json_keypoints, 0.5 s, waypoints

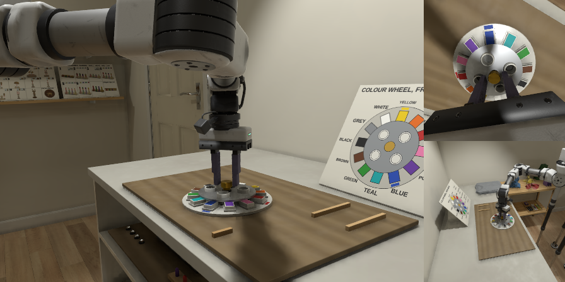R 668 12 63, 0 0 -100, -64 76 0, 34. Base. Camera 285 -664 273, 45 88 -15, 89 -46 -3
{"arm": {"points": [667.9, 12.2, 182.6, 685.2, -8.7, 62.6, 650.6, 32.4, 62.5]}, "base": [0.0, 0.0, 0.000]}

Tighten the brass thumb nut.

{"arm": {"points": [668.3, 12.2, 182.4, 674.2, 4.0, 62.4, 662.1, 19.9, 62.4]}, "base": [-0.2, 0.0, 0.000]}
